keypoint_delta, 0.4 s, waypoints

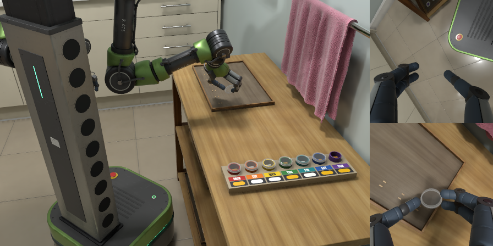R 155 658 1209, 47 87 16, 74 -28 -61, 34, tips 0 -27 129, 12 24 130, -12 24 130. L -460 795 1458, 15 94 31, -43 34 -84, 49, tips 0 34 146, 12 -33 147, -12 -33 147. Base. Camera 1482, -1 55 83, 100 3 0

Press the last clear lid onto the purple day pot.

R523504442543490462536464490t500501500i500500500m500500500 L500500500498502497502499504t500500500i500500500m500500500 B500500500
